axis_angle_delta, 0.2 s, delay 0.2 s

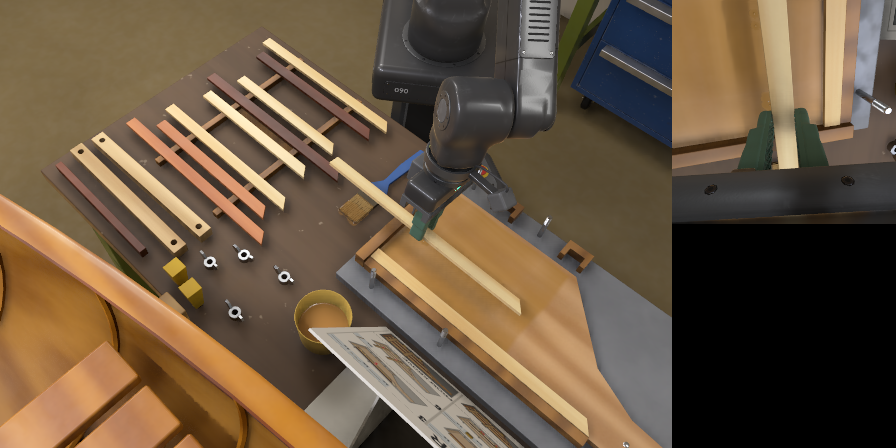R 555 -20 83, 12 -10 -99, 80 -58 16, 18. Base. Camera 1040 -97 846, -52 -6 -85, -14 99 2

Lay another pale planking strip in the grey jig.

position: 7.5 6.5 -0.1; rotation: -0.50 -0.87 -0.02 3.2; gripper: 0.0
base: 0.0 0.0 0.0
